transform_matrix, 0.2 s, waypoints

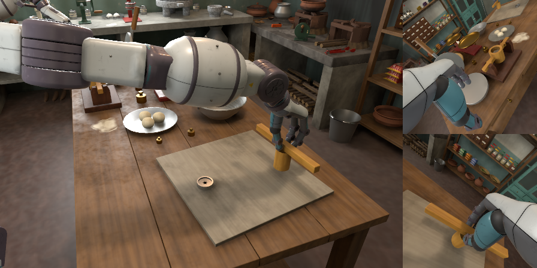R 505 -1062 907, 0 0 -100, 79 -61 0, 17, tips 22 40 153, 30 77 154, 6 78 154. L 825 98 1002, 0 0 -100, -31 95 0, 90, tips 21 -3 153, 30 -113 155, 6 -113 155. Base. Camera -285 -1153 1397, 78 35 -52, 41 -91 0
right matrix: 0.610 0.793 0.001 0.505 0.793 -0.610 -0.003 -1.062 -0.002 0.003 -1.000 0.907; gripper: 0.017; thumb: 0.022 0.040 0.153; index: 0.030 0.077 0.154; middle: 0.006 0.078 0.154
left matrix: -0.950 -0.314 0.000 0.825 -0.314 0.950 -0.004 0.098 0.001 -0.004 -1.000 1.002; gripper: 0.090; thumb: 0.021 -0.003 0.153; index: 0.030 -0.113 0.155; middle: 0.006 -0.113 0.155
base: 0.000 0.000 0.000

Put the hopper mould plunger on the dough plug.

right matrix: 0.609 0.793 0.001 0.506 0.793 -0.609 -0.003 -1.063 -0.002 0.003 -1.000 0.947; gripper: 0.002; thumb: 0.024 0.057 0.147; index: 0.029 0.066 0.151; middle: 0.006 0.072 0.152
left matrix: -0.950 -0.314 0.001 0.825 -0.314 0.950 -0.003 0.098 0.001 -0.003 -1.000 1.002; middle: 0.006 -0.113 0.154
